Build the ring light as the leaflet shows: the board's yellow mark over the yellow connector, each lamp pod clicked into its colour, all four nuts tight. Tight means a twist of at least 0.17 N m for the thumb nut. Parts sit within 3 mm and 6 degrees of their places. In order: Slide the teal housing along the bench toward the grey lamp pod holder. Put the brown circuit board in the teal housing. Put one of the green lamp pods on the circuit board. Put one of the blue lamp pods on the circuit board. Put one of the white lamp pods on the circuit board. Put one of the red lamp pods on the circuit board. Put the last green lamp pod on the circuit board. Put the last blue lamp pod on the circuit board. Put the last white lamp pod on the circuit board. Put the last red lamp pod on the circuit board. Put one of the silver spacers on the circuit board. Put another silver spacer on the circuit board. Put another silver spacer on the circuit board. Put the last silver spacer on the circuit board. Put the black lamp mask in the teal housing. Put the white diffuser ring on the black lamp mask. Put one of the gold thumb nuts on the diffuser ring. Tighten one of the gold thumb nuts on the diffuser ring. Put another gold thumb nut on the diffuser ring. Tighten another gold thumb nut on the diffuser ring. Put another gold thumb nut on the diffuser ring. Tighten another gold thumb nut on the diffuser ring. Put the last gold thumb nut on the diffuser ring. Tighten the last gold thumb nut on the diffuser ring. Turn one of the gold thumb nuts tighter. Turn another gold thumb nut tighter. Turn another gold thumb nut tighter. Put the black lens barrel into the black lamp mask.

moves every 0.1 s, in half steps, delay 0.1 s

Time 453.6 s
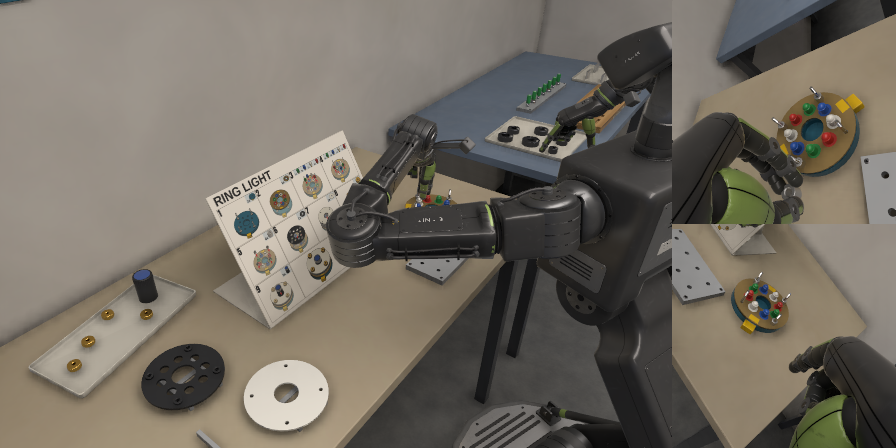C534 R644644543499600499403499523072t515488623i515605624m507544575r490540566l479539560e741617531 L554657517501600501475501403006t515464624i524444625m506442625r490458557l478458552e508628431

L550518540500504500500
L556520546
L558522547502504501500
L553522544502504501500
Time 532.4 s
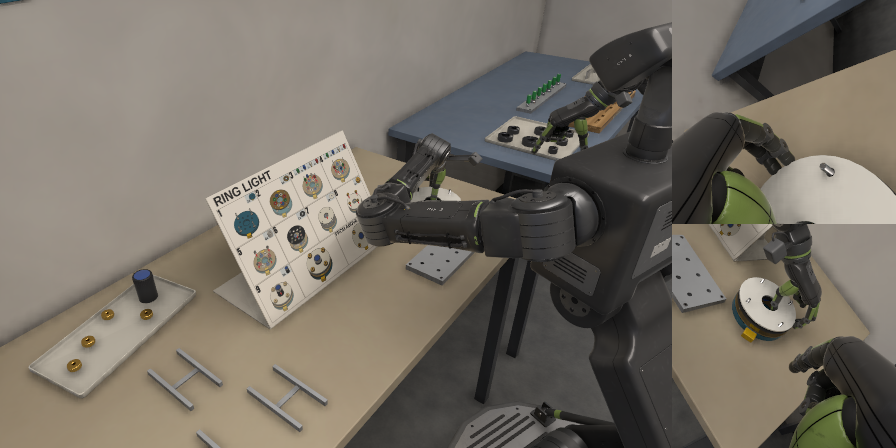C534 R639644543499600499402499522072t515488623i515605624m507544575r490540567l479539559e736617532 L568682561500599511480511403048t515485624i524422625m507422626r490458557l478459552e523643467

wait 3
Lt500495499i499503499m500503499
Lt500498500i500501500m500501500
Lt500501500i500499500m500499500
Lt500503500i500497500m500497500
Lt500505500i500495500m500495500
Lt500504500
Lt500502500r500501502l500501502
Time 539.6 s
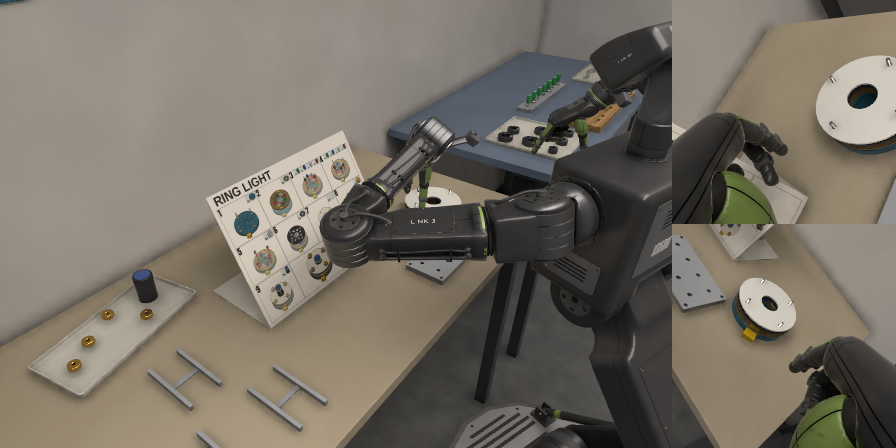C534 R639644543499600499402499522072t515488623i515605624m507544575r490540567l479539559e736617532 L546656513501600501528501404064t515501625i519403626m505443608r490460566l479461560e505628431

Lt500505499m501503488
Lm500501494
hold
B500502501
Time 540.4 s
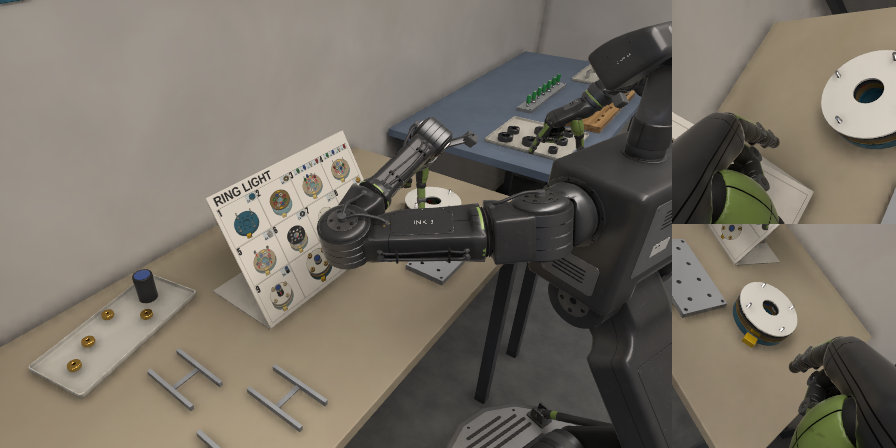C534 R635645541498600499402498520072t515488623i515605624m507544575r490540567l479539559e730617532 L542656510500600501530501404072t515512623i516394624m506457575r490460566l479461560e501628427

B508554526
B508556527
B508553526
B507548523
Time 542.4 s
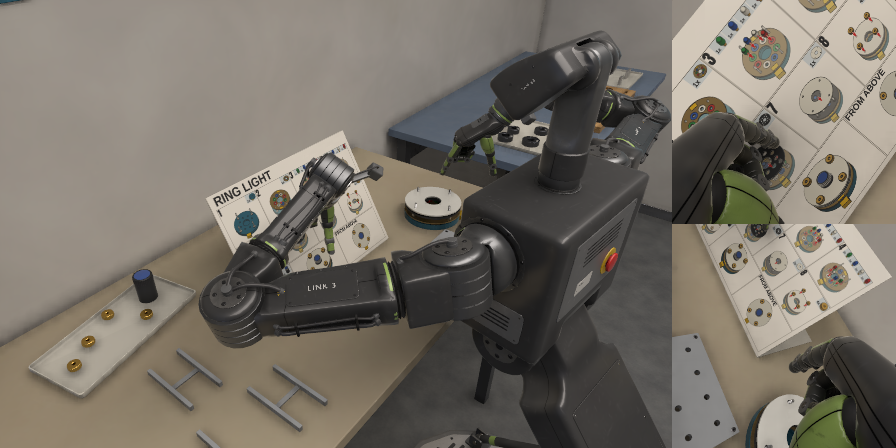C534 R576644518499600499400499505072t515488623i515605624m507544575r490540567l479539559e674617524 L490656473500600501545501411072t515512623i516394624m506457575r490460566l479461560e463628385

B501510505
B501510505
B502510505
B502510505
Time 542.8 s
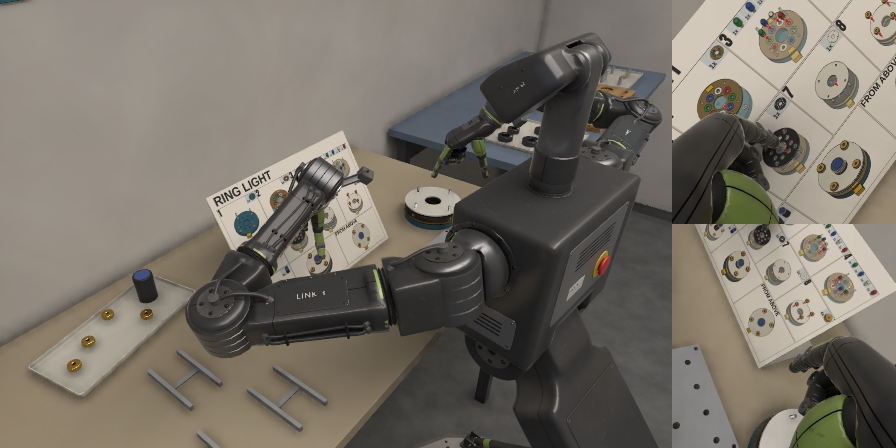C534 R571644515499600499400499503072t515488623i515605624m507544575r490540567l479539559e668617522 L485656469500600501546501411072t515512623i516394624m506457575r490460566l479461560e460628381

B502510505
B502510505
B502510505
B501510505
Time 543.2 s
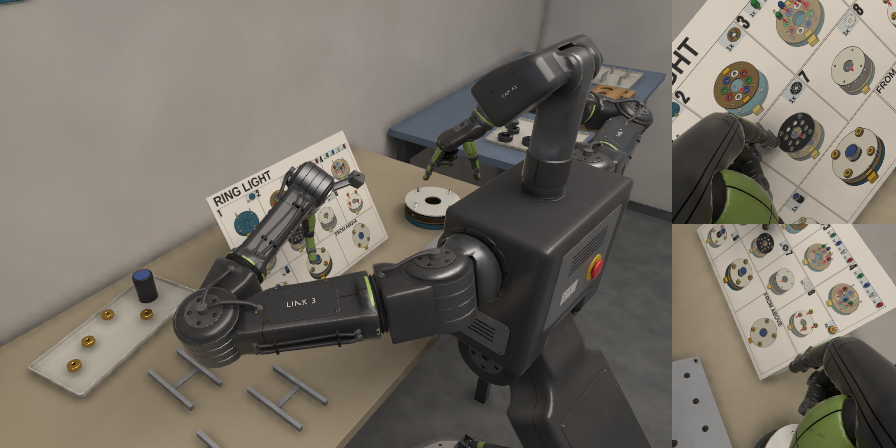C534 R565644512499600499400499502072t515488623i515605624m507544575r490540567l479539559e663617521 L480656465500600501548501412072t515512623i516394624m506457575r490460566l479461560e456628376

B501509504
B501508504
B502508504
B502507504
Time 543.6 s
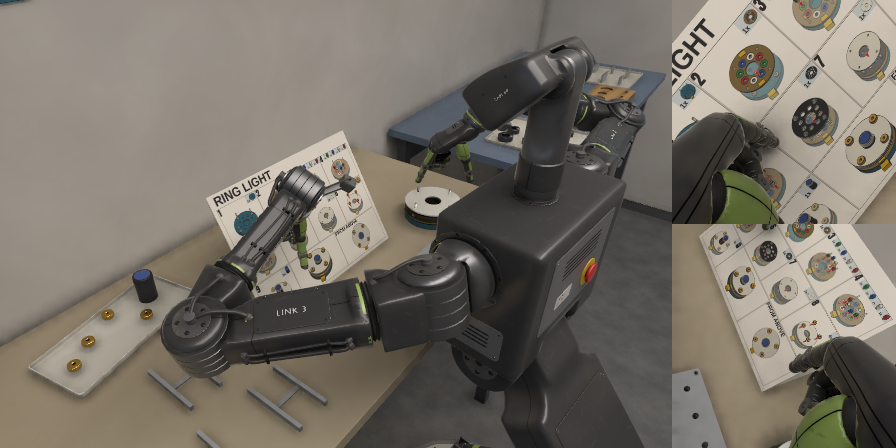C534 R561644510499600499400499500072t515488623i515605624m507544575r490540567l479539559e658617520 L476656461500600501549501413072t515512623i516394624m506457575r490460566l479461560e454628372

B501506503
B500506502
Li499500500 B501505502
B501504502
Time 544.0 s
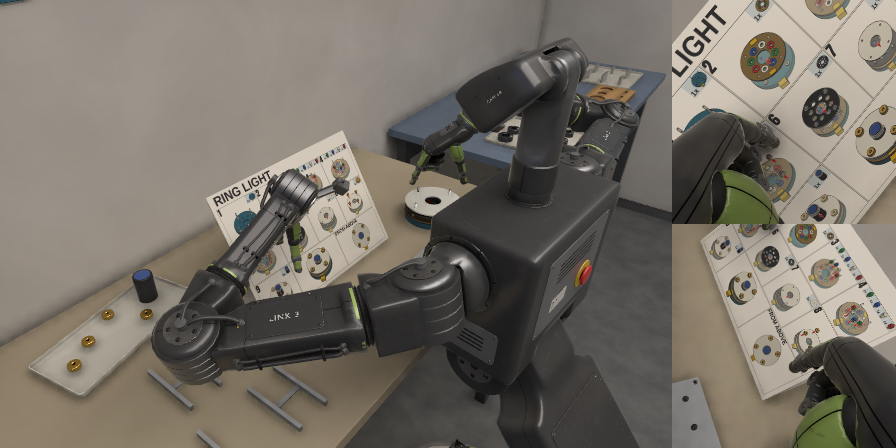C534 R557644508499600499400499499072t515488623i515605624m507544575r490540567l479539559e654617519 L473656458500600501550501413072t515512623i516394624m506457575r490460566l479461560e452628369

hold
B500501501
hold
hold
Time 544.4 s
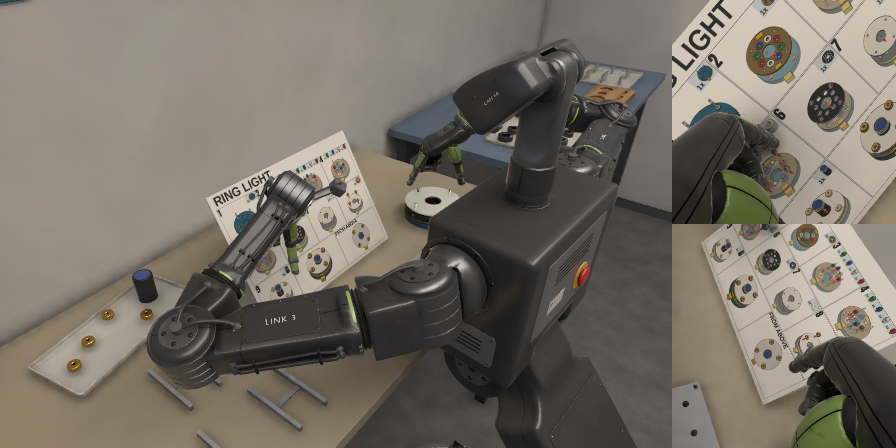C534 R556644507499600499400499499072t515488623i515605624m507544575r490540567l479539559e653617519 L472656457500600501550501413072t515512623i515395624m506457575r490460566l479461560e451628368

B500501500
hold
B500501500
Li500499500 B500502501
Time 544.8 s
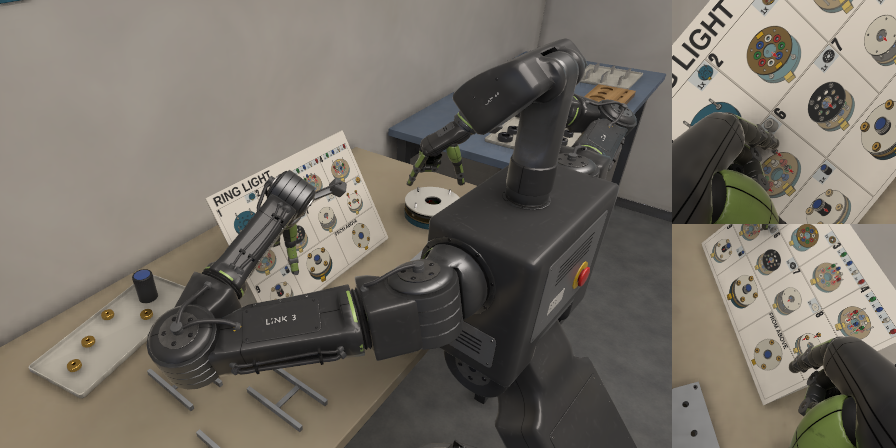C534 R556644507499600499400499499072t515488623i515605624m507544575r490540567l479539559e653617519 L472656457500600501550501413072t515512623i515395624m506457575r490460566l479461560e451628368

hold
B501502501
B501503501
B501503502
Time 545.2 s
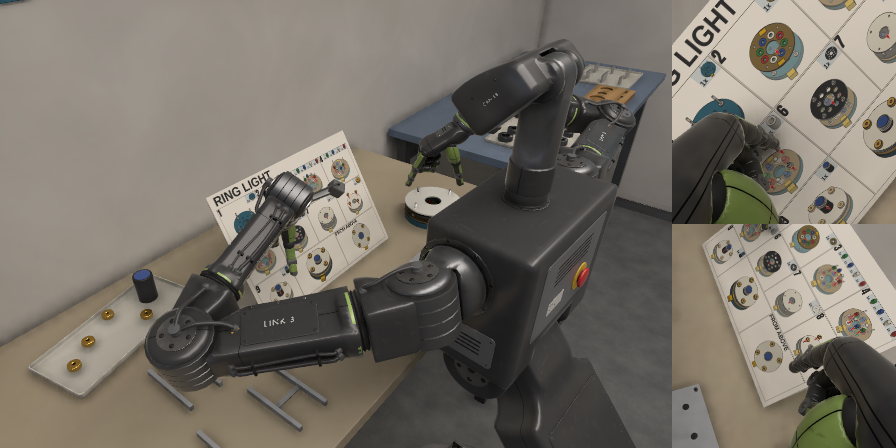C534 R555644506499600499400499499072t515488623i515605624m507544575r490540567l479539559e652617518 L471656456500600501550501414072t515512623i515395624m506457575r490460566l479461560e450628367

B500503502
B500504502
B501504502
B501504502
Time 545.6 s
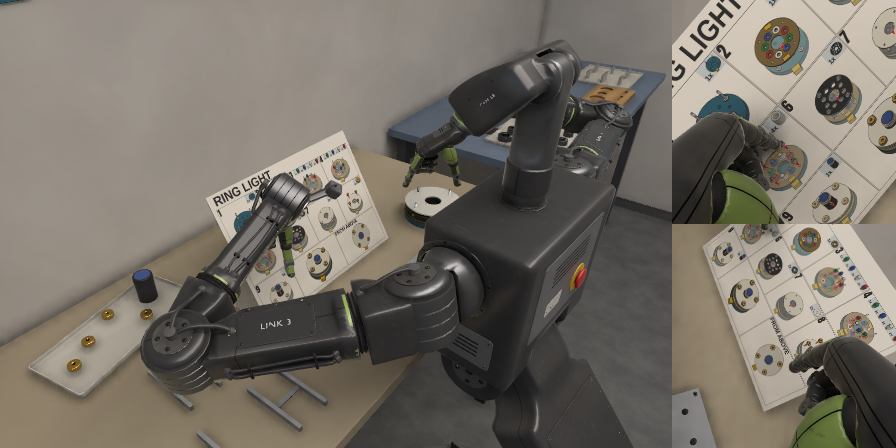C534 R553644505499600499400499498072t515488623i515605624m507544575r490540567l479539559e650617518 L470656455500600501551501414071t515513623i515396624m506457575r490460566l479461560e449628365

B501504502
B501504502
B501505502
Li499497499 B500505502
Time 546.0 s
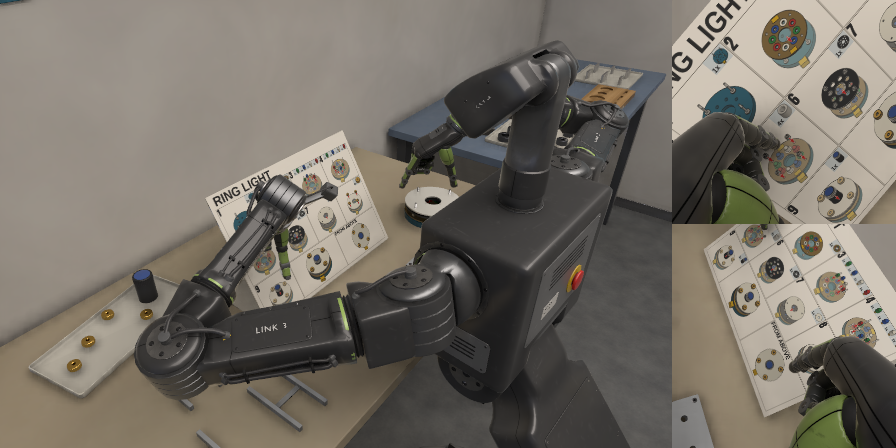C534 R551644504499600499400499497072t515488623i515605624m507544575r490540567l479539559e648617517 L468656453500600501551501414071t515513623i516396624m506457575r490460566l479461560e448628364

B500505502
Li499497498 B501505503
Li500497499 B501505503
L499500499 B501505502
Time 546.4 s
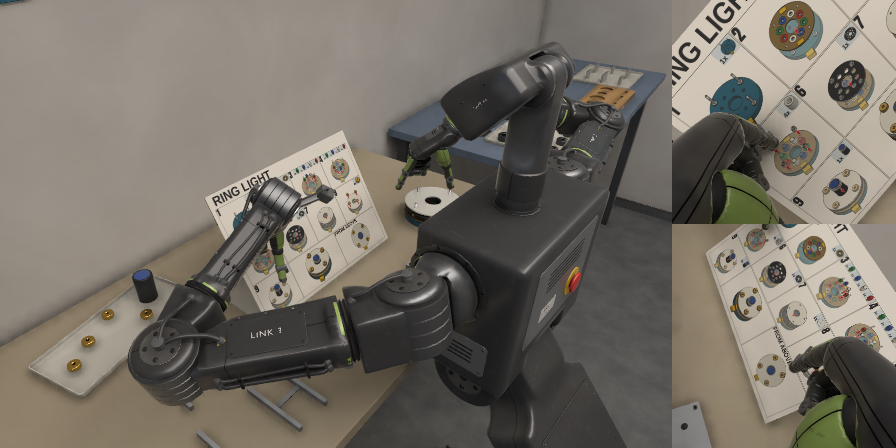C534 R548644503499600499400499497072t515488623i515605624m507544575r490540567l479539559e645617517 L466656451500600501552501415072t515513623i515394624m506457575r490460566l479461560e446628361

B501505502
B501505503
Li500501500 B501505503
B501506502
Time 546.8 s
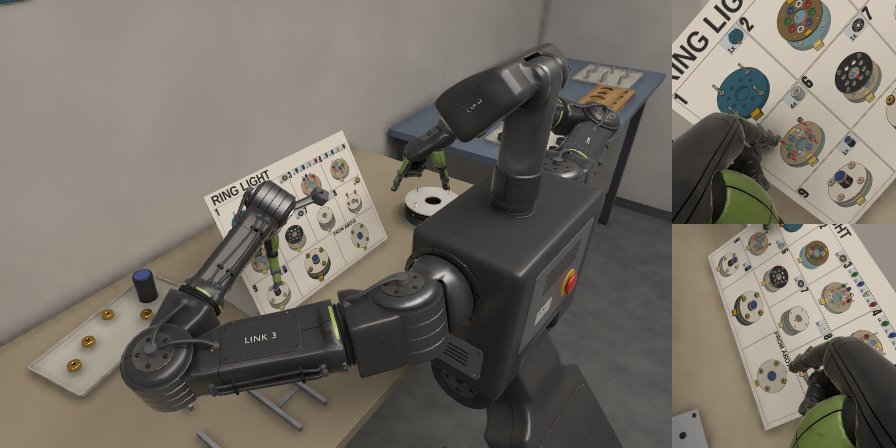C534 R546644501499600499400499496072t515488623i515605624m507544575r490540567l479539559e643617516 L464656448500600501553501415073t515513623i515393623m506457575r490460566l479461560e445628359

B501506502
B501505503
B501505503
Li499500500 B501505502
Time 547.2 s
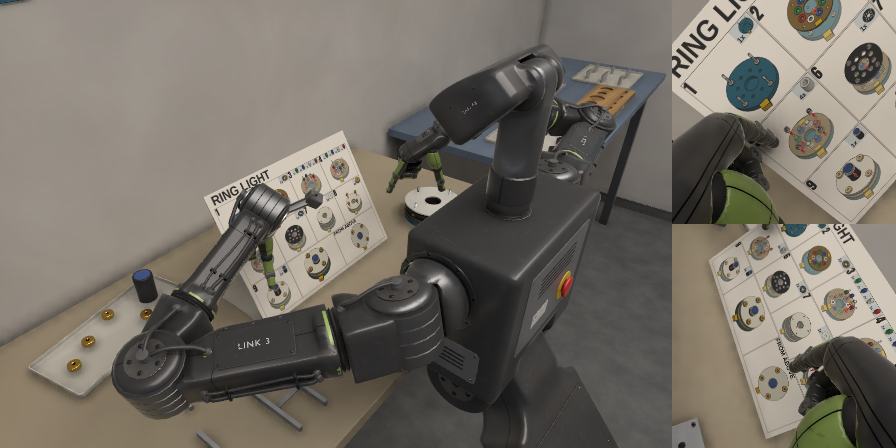C534 R543644499499600499400499495072t515488623i515605624m507544575r490540567l479539559e640617515 L461656446500600501553501415072t515513623i516394623m506457575r490460566l479461560e443628356

B501505502
B500504502
B500504502
B501504502
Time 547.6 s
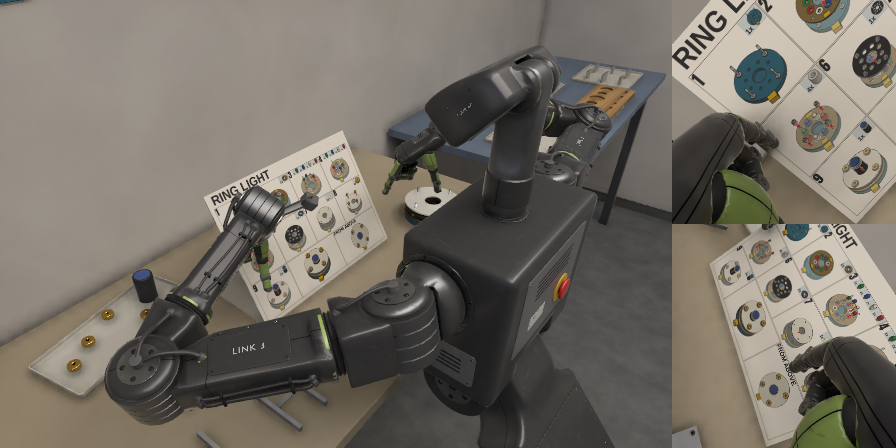C534 R541644498499600499400499494072t515488623i515605624m507544575r490540567l479539559e637617514 L459656444500600501554501416072t515513623i515395624m506457575r490460566l479461560e442628354

B501504502
B501504502
Li501500500 B501504502
B500503502
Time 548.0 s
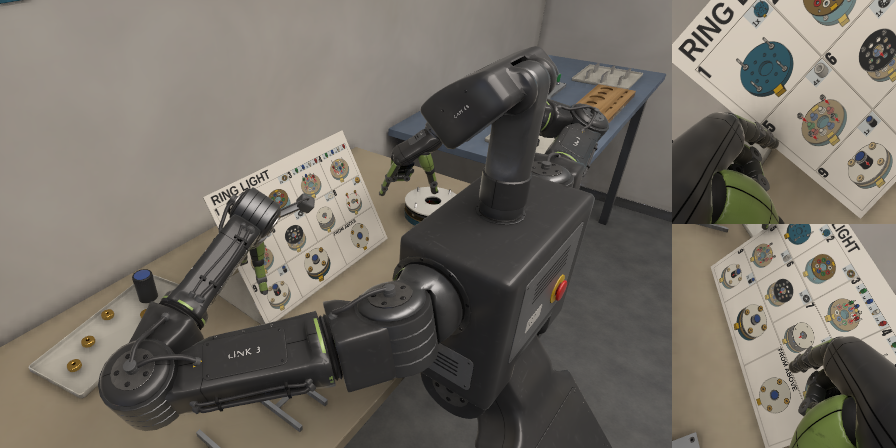C534 R539644497499600499400499494072t515488623i515605624m507544575r490540567l479539559e635617513 L458656442500600501554501416072t515513623i515395624m506457575r490460566l479461560e441628352

B500503502
B501503501
B501502501
B500502501
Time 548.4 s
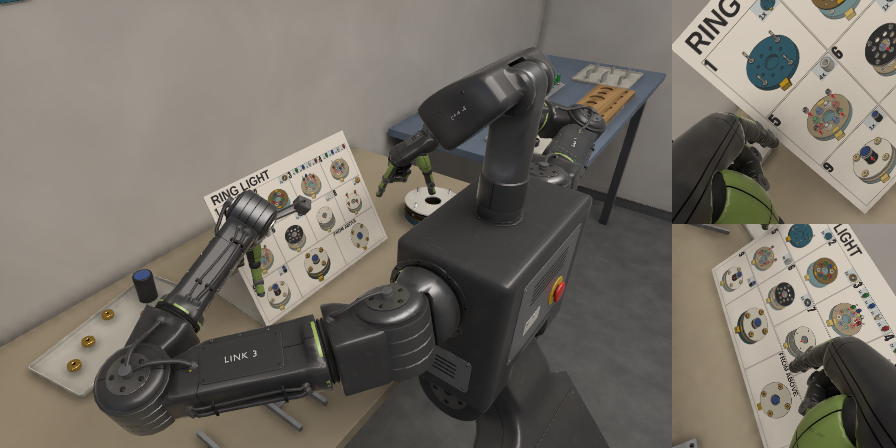C534 R537644496499600499400499493072t515488623i515605624m507544575r490540567l479539559e633617513 L456656441500600501555501416072t515513623i516395624m506457575r490460566l479461560e440628351

hold
B500501500
hold
B500501501
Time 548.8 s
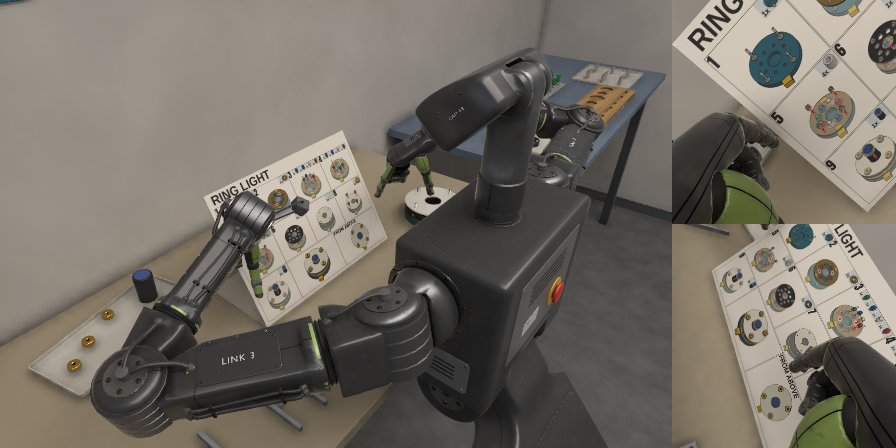C534 R536644495499600499400499493072t515488623i515605624m507544575r490540567l479539559e633617513 L456656440500600501555501416072t515513623i516395624m506457575r490460566l479461560e440628350

B500502501
B502510504
B504523511
B506537518
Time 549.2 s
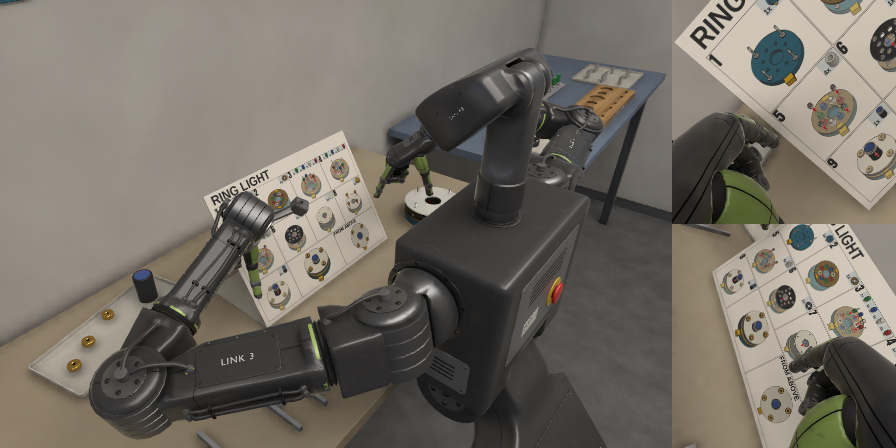C534 R535645495498600499400498493072t515488623i515605624m507544575r490540567l479539559e631617512 L455656439500600501555501417072t515513623i516395624m506457575r490460566l479461560e438628348

B507543521
B506541520
B504531515
B502516507
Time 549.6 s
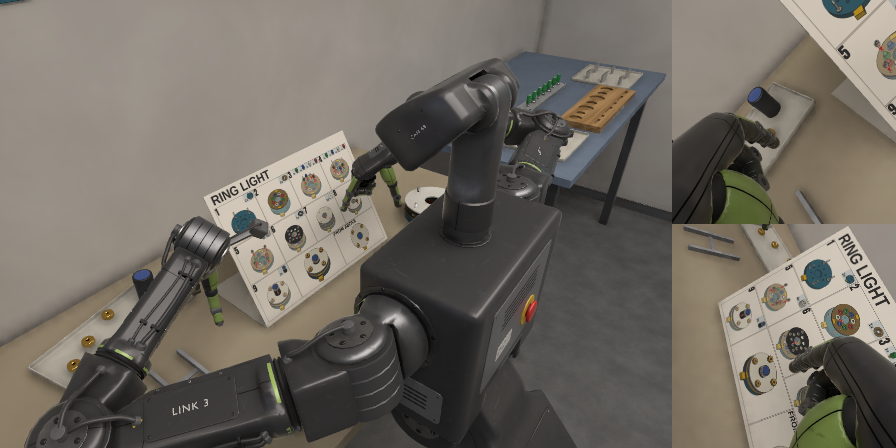C534 R514644480499600499401499486072t515488623i515605624m507544575r490540567l479539559e610617505 L437657420501600502560501420072t515513623i516395624m506457575r490460566l479461560e429628329

hold
hold
hold
hold
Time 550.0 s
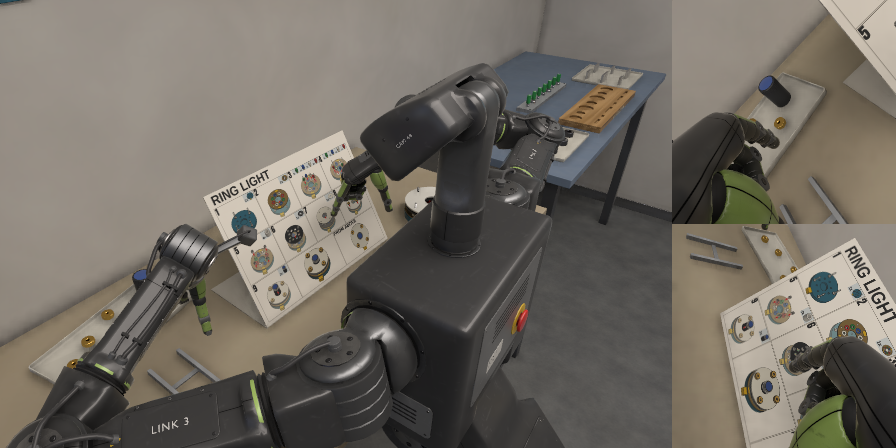C534 R513644478499600499401498486072t515488623i515605624m507544575r490540567l479539559e608617502 L436656417500600501561501421072t515513623i516395624m506457575r490460566l479461560e426628327

hold
hold
hold
hold
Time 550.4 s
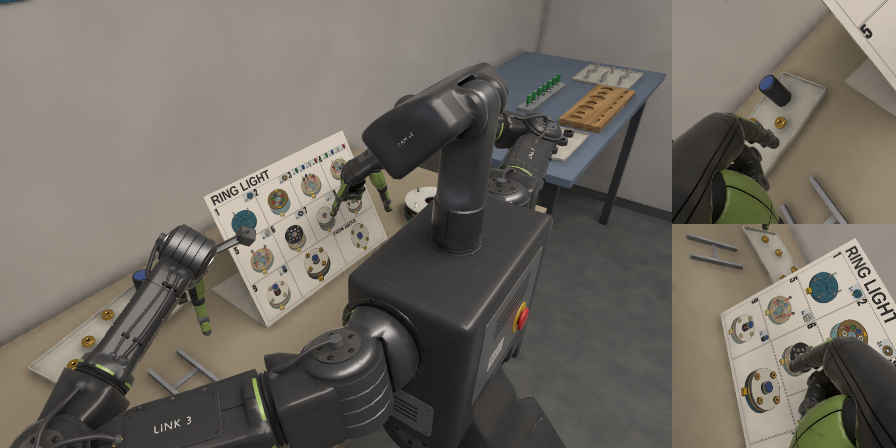C534 R511644478499600499401499485072t515488623i515605624m507544575r490540567l479539559e606617503 L435656417500600501561501421072t515513623i516395624m506457575r490460566l479461560e426628326

hold
hold
hold
hold
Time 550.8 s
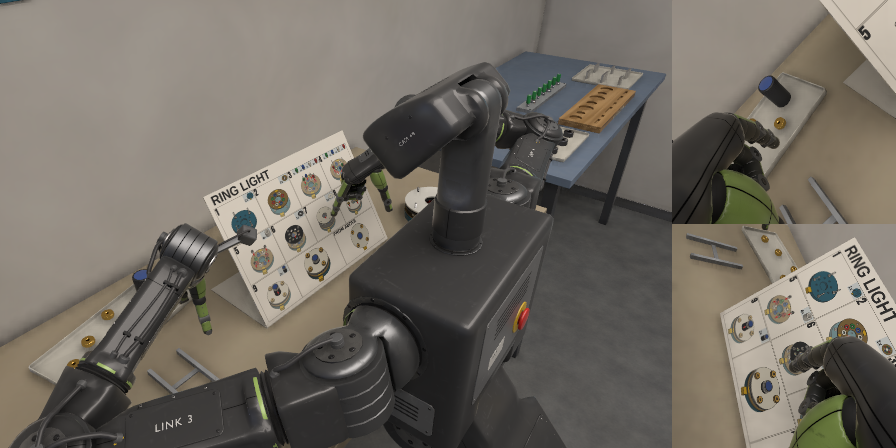C534 R512644478499600499401499486072t515488623i515605624m507544575r490540567l479539559e607617502 L436656417500600501561501421072t515513623i516395624m506457575r490460566l479461560e426628326

hold
hold
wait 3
L497502502500498500500t500485502i499518502
L489504508500496500500
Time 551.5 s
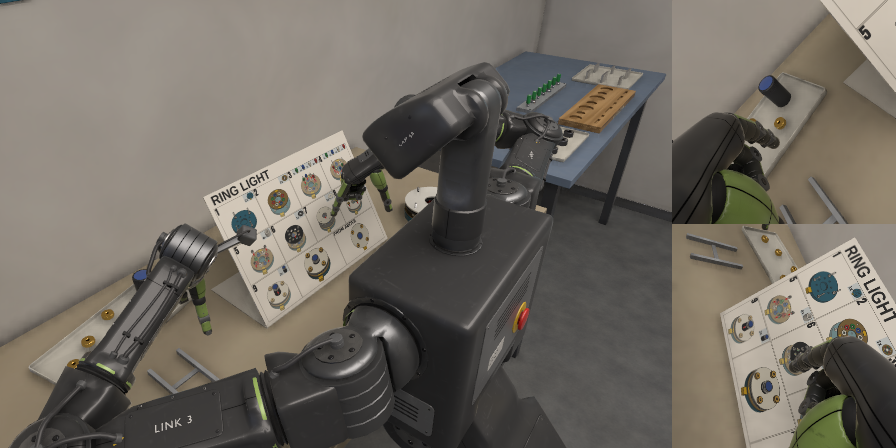C534 R512644478499600499401499486072t515488623i515605624m507544575r490540567l479539559e607617502 L436656417500600501561501421071t515512623i516395624m506457575r490460566l479461560e426628326

L477508519500492500500t500487501i500515501
L465512531500488500500i500511500
L455518543500484500500i500511500
L446520552500482500500t500498498i500512500
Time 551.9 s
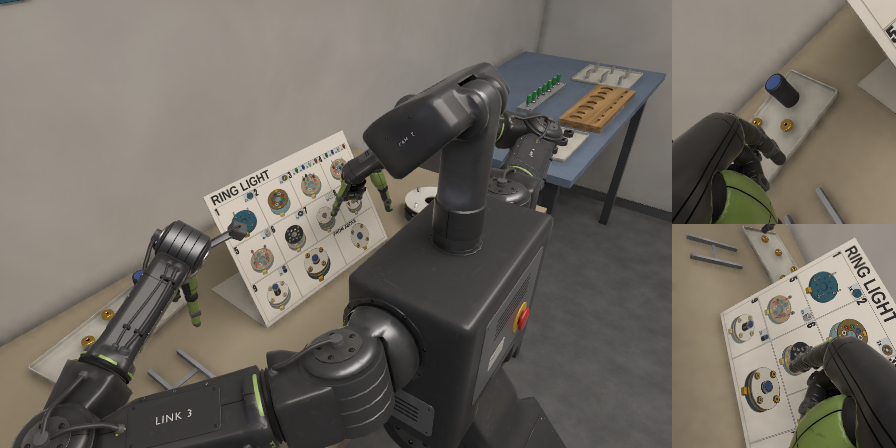C534 R512644478499600499401499486072t515488623i515605624m507544575r490540567l479539559e607617502 L429659423500600501567500426044t515496625i515417626m506457575r490460566l479461560e426630330

L442518553501482502500t500491500i500505500
L439518552501480502500t500489500i500504500
L439520552501480502500t500489500
L440522554501480502500t500490500e501502559
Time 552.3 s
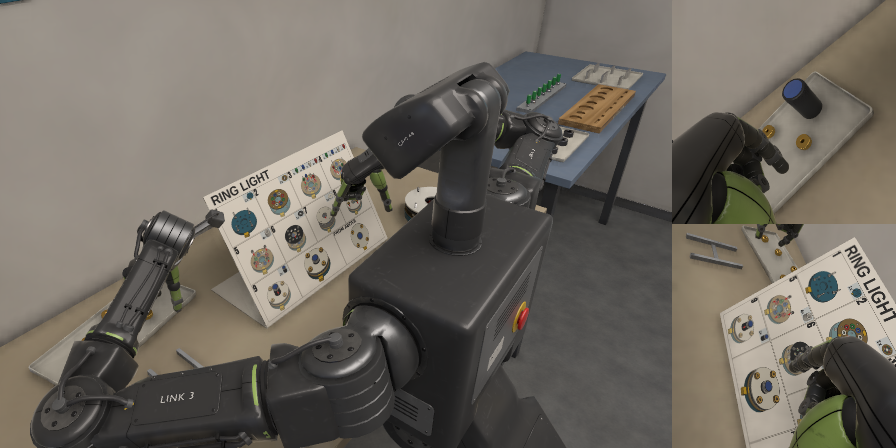C534 R512644478499600499401499486072t515488623i515605624m507544575r490540567l479539559e607617502 L416664435501600501577500436031t515487625i515425626m506457575r490460566l479461560e425632342

L441522551501480502500t500498499i500506499m500500499l500500499
L446522548501482502500t500498500i500501500m500499500l500499500
L457526536501484502500t500498500i500503500
L467526527501490502500t501493499i501506499m500500497r500499498l501499498
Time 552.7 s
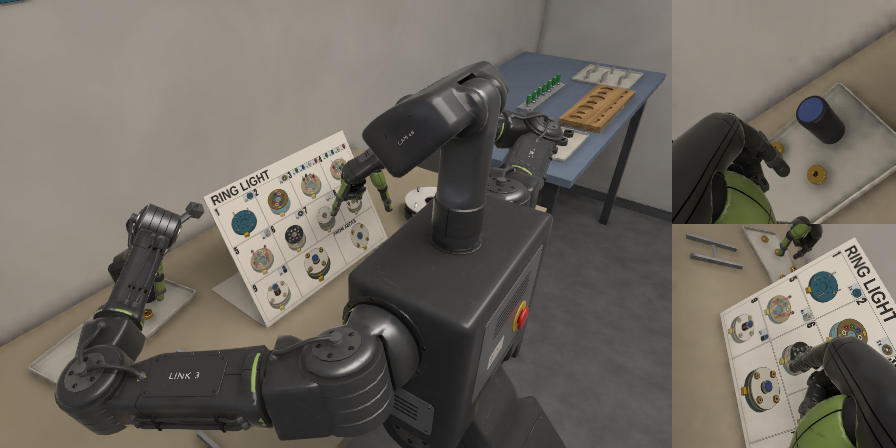C534 R512644478499600499401499485072t515488623i515605624m507544575r490540567l479539559e607616502 L404669447501600500585500448025t515482624i515428625m506456574r490460566l478461559e426633355

L475528516501496502500t500498500i500499500m500500501r500500501l501500500
L480532510501498502500m500500501r500500501l500501501
L485534506
L488534504
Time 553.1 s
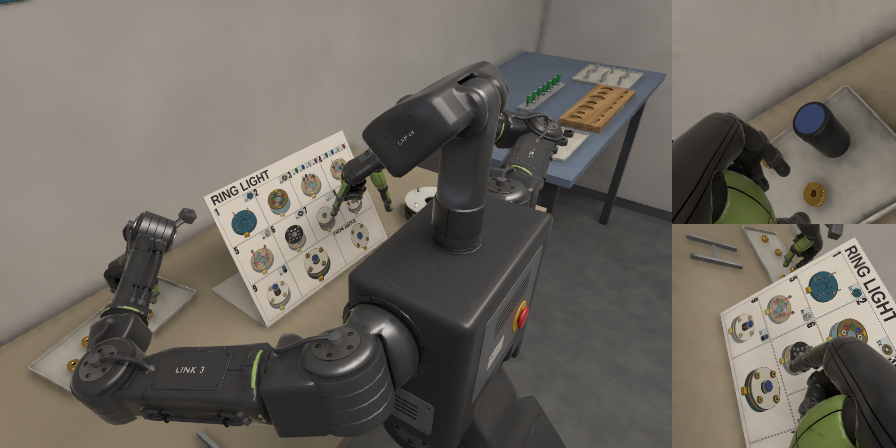C534 R512644478499600499401499485072t515488623i515605624m507544575r490540567l479539559e607616502 L398677451500600501587500451022t515479624i515428625m506456574r490460566l479461560e427636361

L491528502
L494518502
hold
L499500498
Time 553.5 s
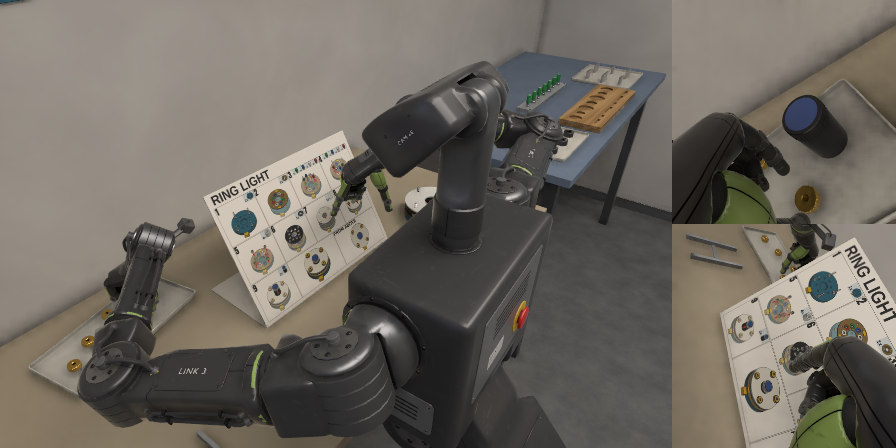C534 R512644478499600499401499485072t515488623i515605624m507544575r490540567l479539559e607616502 L396682452500600501587500451022t515479624i515427625m506456574r490460566l478461560e428639362

hold
L500498497
hold
L502502499
L502508499
L500516497
